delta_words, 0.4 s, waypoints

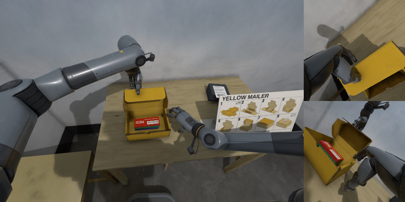R 119 569 351, -28 86 44, -48 -52 71, 91, tips 17 -8 123, 28 98 126, 6 102 125, -18 102 121. L -70 445 462, 6 86 -51, 10 -52 -85, 42, tips 16 -17 124, 26 -76 125, 6 -76 124, -15 -76 121. Base. Head -2 49. Camera 669, 0 75 66, 100 0 0

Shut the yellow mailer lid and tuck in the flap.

R right 10 down 14 tipnear 5 ccw 4 tipright 2 close 1t500500501i501503499m500499501r500500500 L right 1 down 1 near 1 tipaway 0 close 2t500498500i500500500m500500501r500500500 B501500500 E501500
